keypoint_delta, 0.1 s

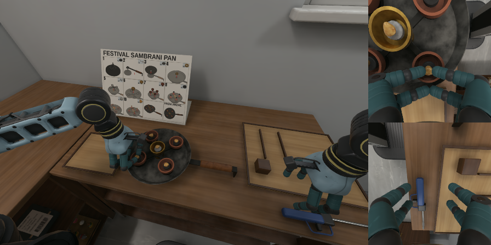R 300 388 143, 0 100 0, 17 0 99, 66, tips 19 -41 132, 19 41 131, -19 41 131, -19 -41 131. L -167 424 254, 17 98 -4, -24 0 -97, 8, tips 19 11 108, 19 -13 108, -19 -7 108, -19 7 108. Base. Head 12 45. Camera 493, 0 71 71, 100 0 0

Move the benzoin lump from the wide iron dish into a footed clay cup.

R500500500499500496501500505t500500500i500500500m500501500r500499500 L500501500499500496501500504t500502500i500498500m500498500r500502500 B500500500
